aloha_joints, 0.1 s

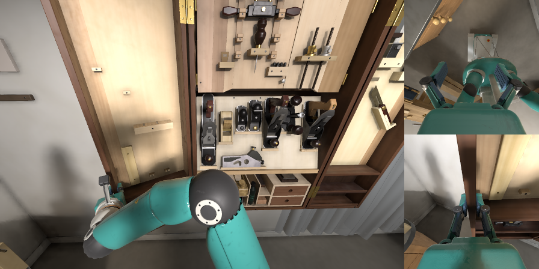R joints -29 29 111 -117 60 -55, 629 -116 1135, 92 -31 -25, -32 -95 0, 16. L joints -22 12 72 -19 104 18, 415 197 1230, 0 0 -100, 0 -100 0, 96. Torso joints 530. Camera 124 -67 1540, 63 -66 -42, -73 -69 0
[-0.381, 0.204, 1.249, -0.332, 1.812, 0.322, 1.00, -0.499, 0.503, 1.931, -2.044, 1.046, -0.954, 0.16, 0.530]

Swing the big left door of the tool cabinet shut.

[-0.382, 0.202, 1.251, -0.333, 1.810, 0.322, 1.00, -0.529, 0.388, 2.112, -2.128, 0.987, -0.893, 0.10, 0.530]
